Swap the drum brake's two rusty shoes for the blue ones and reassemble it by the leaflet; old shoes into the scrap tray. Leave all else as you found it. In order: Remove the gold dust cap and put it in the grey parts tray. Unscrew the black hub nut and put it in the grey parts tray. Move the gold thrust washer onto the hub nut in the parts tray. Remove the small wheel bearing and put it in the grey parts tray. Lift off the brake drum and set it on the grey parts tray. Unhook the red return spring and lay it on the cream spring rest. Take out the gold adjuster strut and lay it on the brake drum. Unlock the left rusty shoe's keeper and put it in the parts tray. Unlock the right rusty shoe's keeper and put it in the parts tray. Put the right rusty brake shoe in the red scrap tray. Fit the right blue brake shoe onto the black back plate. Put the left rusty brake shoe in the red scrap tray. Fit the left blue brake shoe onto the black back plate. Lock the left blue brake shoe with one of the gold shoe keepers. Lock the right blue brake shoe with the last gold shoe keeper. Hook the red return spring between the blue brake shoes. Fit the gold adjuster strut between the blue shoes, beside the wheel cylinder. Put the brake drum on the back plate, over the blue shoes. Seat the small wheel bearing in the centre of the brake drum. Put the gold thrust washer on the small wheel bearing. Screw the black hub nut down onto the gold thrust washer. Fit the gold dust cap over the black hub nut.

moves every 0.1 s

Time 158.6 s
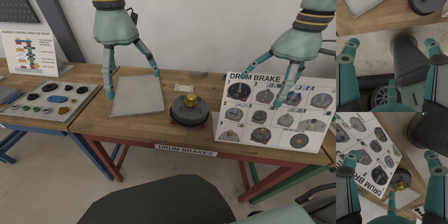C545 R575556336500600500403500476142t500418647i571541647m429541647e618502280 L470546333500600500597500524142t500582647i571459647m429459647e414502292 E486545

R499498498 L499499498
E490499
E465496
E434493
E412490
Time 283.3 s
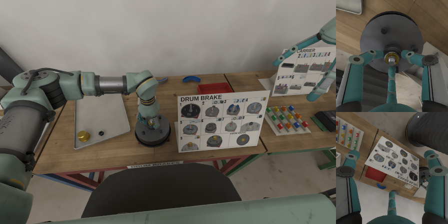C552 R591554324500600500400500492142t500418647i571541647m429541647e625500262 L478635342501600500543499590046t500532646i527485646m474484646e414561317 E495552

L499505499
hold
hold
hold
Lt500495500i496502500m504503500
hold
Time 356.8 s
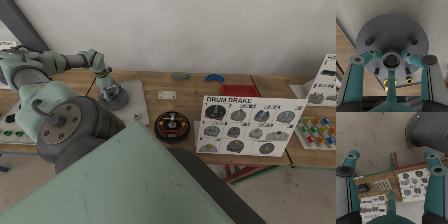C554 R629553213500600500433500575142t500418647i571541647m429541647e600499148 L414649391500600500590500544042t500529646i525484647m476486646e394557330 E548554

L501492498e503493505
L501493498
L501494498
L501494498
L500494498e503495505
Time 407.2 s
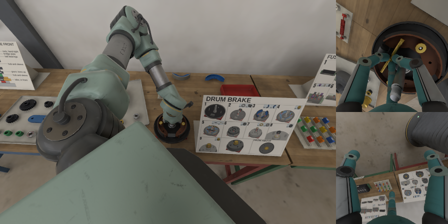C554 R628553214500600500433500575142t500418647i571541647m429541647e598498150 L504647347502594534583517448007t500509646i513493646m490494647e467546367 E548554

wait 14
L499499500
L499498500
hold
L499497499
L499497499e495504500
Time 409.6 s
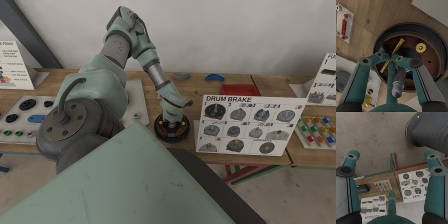C554 R628552214500600500433500575142t500418647i571541647m429541647e598498149 L504645348502594534583517447007t500509647i513493646m491494647e464546367 E548554

Lt500497498i495502497m506503497e498503500
L499499499
hold
Li495502498
hold
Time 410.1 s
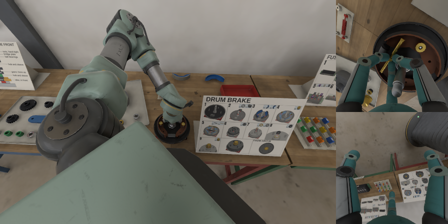C554 R628553214500600500433500575142t500418647i571541647m429541647e599499149 L504646347502594534583517448008t500509646i514492646m491494647e463548367 E548554

hold
L499498499
L499497499
Le497502500
L499497499
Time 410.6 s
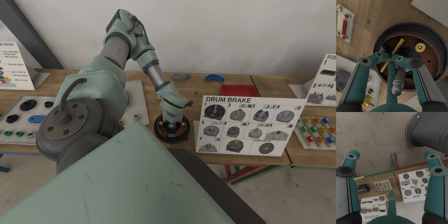C554 R628553214500600500433500575142t500418647i571541647m429541647e598498149 L504645347502594534583517448008t500509646i514492646m491494647e462548367 E548554

L498497499
Le496502500
L499497500
L499497500
hold
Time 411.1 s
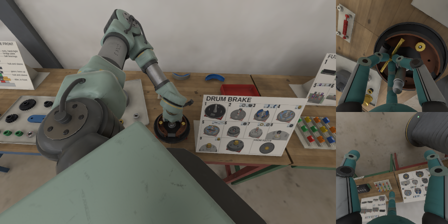C554 R628552214500600500433500575142t500418647i571541647m429541647e598498149 L503644347502594534583517448008t500509646i514492646m491494647e461548367 E548554

hold
Li494503498m505502498
L499499499
hold
hold
hold
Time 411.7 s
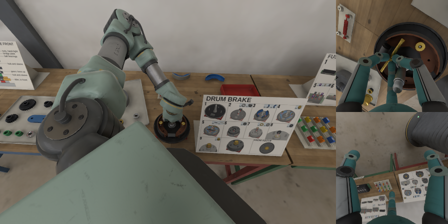C554 R628552214500600500433500575142t500418647i571541647m429541647e598498149 L503644347502594534583517448008t500509646i513493646m491494647e461548367 E548554

hold
hold
L499493500e494501500
L499487502e488499499
L498480508e479497498
L497479515e473495497
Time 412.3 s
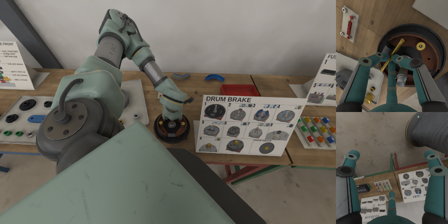C554 R628553214500600500433500575142t500418647i571541647m429541647e598498149 L503640349502594533583517447008t500509646i513493646m491494647e457548367 E548554

L497481522e468497497
L496487527e469501495
L496492530501500500500e473504495
L496496530502500500500
L497497530
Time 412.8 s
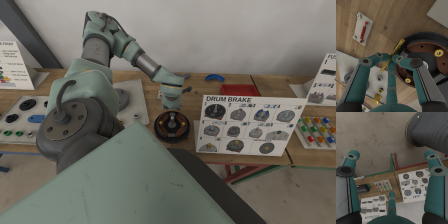C554 R628553214500600500433500575142t500418647i571541647m429541647e599498149 L502635361502594534583518448008t500509646i513493646m491494647e444547365 E548554

L497497529502500499500
L497498529503500499500
L495500528
L495500529503500500500
L494501529
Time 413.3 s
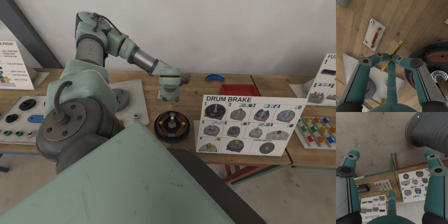C554 R628552214500600500433500575142t500418647i571541647m429541647e598498149 L501635374502593537583519448008t500509646i513493646m491494647e438547363 E548554

L495501530502500500500
L495502530502500500500
L496503530t500497499i494503497m506503497
L496504529502499499500
L496505528503499499500
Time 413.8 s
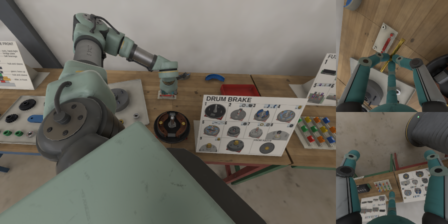C554 R628552214500600500433500575142t500418647i571541647m429541647e598498149 L499637388502592540584520449005t500508646i512493645m492494647e436548362 E548554

L495506528
L496506528502500500500t500497499i499501500m503503498
L496507528502500500500t500496499i499500500m504504498
L500497493500500500500t500497501i500500503m502503501
Li499500502
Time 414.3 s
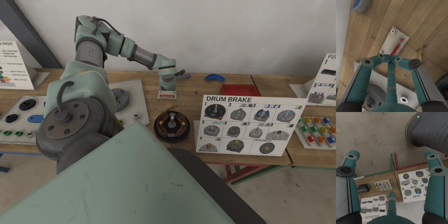C554 R628552214500600500433500575142t500418647i571541647m429541647e598498149 L498639395502591541584521450001t500507647i509494646m494495647e437550362 E548554

Li498501501m503503500
Li496503500m503503499
Li496503500
Li495503500
Lt500494497i495503497m507505496
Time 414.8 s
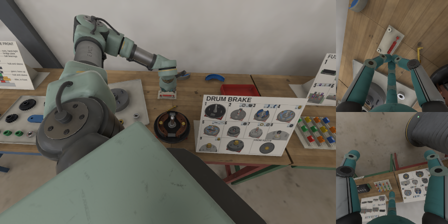C554 R628552214500600500433500575142t500418647i571541647m429541647e598498149 L498638393502591541584521450000t500507648i507496648m494495648e436549362 E548554

Lt500493496i494503495m508506495
Lt500493497i495503496
Lt500492496i492504495m510506494
L500499497498501500500t500494496i494503496m507505495
L502501494494504499500t500502498i500500498m500501497
L505503490491507499500t500511499i507496500m491496499
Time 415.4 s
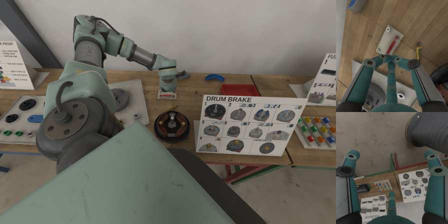C554 R628552214500600500433500575142t500418647i571541647m429541647e598498149 L499639392503592539583519448000t500507647i508496646m494496647e436549362 E548554

L507505487490508499500t500513500i510494501m488495500
L508507485489509500500i509495501
L508510484489509500500i505497500m494497500
L507513485489508500500
L506515486489508500500
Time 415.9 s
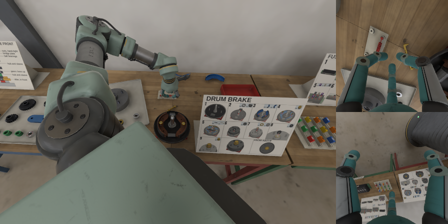C554 R628552214500600500433500575142t500418647i571541647m429541647e598498149 L502643386507597523576509435023t500520647i517490646m483491646e438550363 E548554

L505517487489508500500
L504518489489509500500
L502519491489509501500
L501520493489508501500
L501518494489508502500
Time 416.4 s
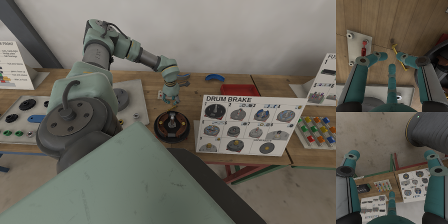C554 R628552214500600500433500575142t500418647i571541647m429541647e598498149 L504651381508599507568500426024t500520647i517490646m482490646e443553364 E548554

L500514496489508502500
L500508498491507502500
L499503499
hold
hold
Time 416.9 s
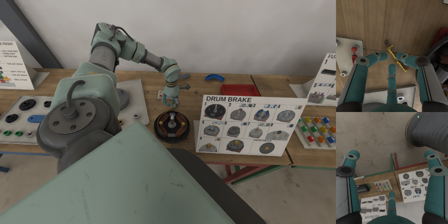C554 R628552213500600500433500575142t500418647i571541647m429541647e598498149 L504656380505600493560491421024t500520647i517490646m482490646e447555365 E548554

hold
hold
L499501499
L498504499
L498507499
L498507499
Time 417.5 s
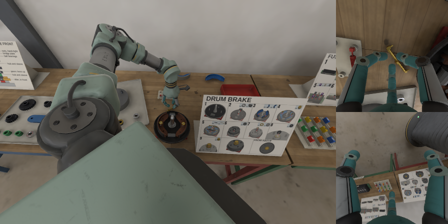C554 R628552214500600500433500575142t500418647i571541647m429541647e598498149 L504658380505600493560491421024t500520647i517490646m482490646e447556365 E548554

L498507499
L498507498
hold
L499501499501501499500
L500499499
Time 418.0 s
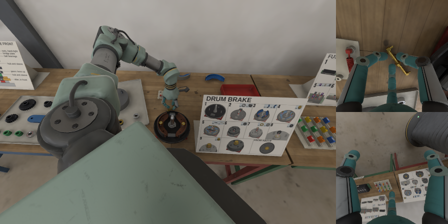C554 R628552213500600500433500575142t500418647i571541647m429541647e598498149 L503660380505600493560491420024t500520647i517490646m482490646e448558365 E548554

hold
L499499499500500500500
L499499499
hold
L500500498
L500501499
Le506499501
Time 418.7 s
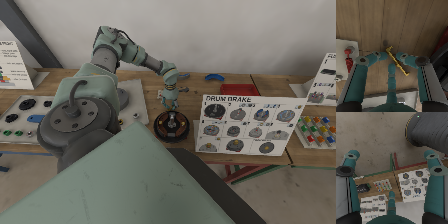C554 R628552214500600500433500575142t500418647i571541647m429541647e598498149 L504661379506600493560491420024t500520647i517490646m482490646e448558365 E548554

L499501499
hold
L500501499
L500501499
L500501499
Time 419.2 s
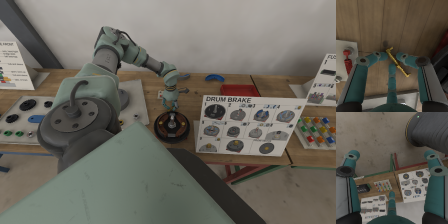C554 R628553213500600500433500575142t500418647i571541647m429541647e598498149 L504662379505600493560491420024t500520647i517490646m482490646e449558365 E548554

L500501499
hold
L500500499
L499500499
L499501499
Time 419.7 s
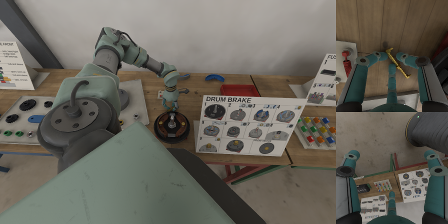C554 R628553213500600500433500575142t500418647i571541647m429541647e598498149 L504663379506600493560491420024t500520647i517490646m482490646e449559365 E548554

L499501500
L499501499
L499499499
hold
Lm500499501
